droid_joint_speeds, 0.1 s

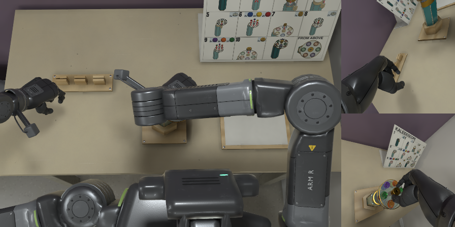R joints 129 -10 -96 100 -87 99 -48, 352 113 229, 0 0 -100, 90 -44 1, 13, tips 16 27 125, 15 67 126, 6 44 70, -10 41 62, -21 41 56. L joints 109 121 -97 126 100 -63 -24, 278 453 128, 0 1 -100, -90 44 1, 13, tips 15 -27 125, 15 -67 125, 7 -44 74, -10 -40 66, -21 -39 60. Torso joints 229. Base. Camera 39 51 1091, 30 7 -95, 25 -97 1

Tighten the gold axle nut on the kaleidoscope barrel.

[0.00, 0.00, 0.00, 0.00, 0.00, 0.00, 0.00, 0.84, -0.062, 0.021, 0.000, 0.061, -0.017, 0.000, 0.000, 0.000, 0.000, 0.000, 0.000, 0.000, 0.000, 0.000, 0.000, 0.00, 0.00, 0.00, 0.00, 0.00, 0.00, 0.00, 0.87, 0.000, 0.000, 0.000, 0.000, 0.000, 0.000, 0.000, 0.000, 0.000, 0.000, 0.000, 0.000, 0.000, 0.000, 0.000, 0.000, 0.000, 0.000, 0.00]
